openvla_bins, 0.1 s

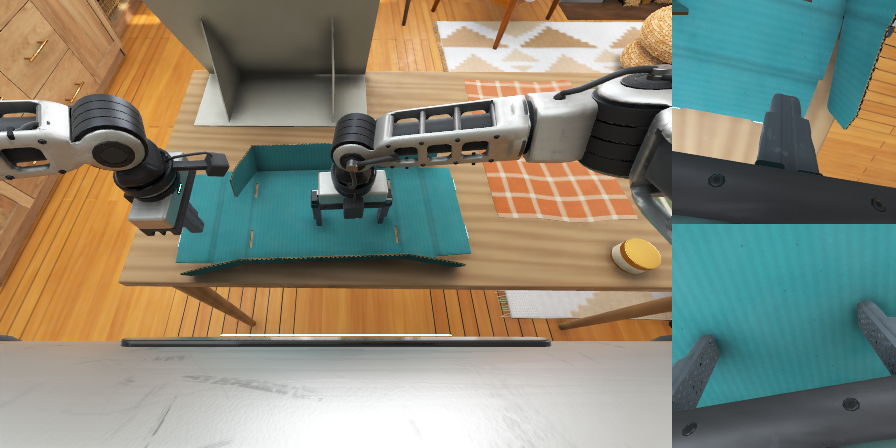R 27 -12 578, 0 46 89, 100 -4 2, 110. L -238 2 495, 0 47 88, 3 88 -47, 0. Base. Head 0 63. Camera 523, 0 -46 -89

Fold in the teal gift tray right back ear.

128 128 128 128 128 128 255 130 141 120 128 128 128 0 128 128 128 128 128
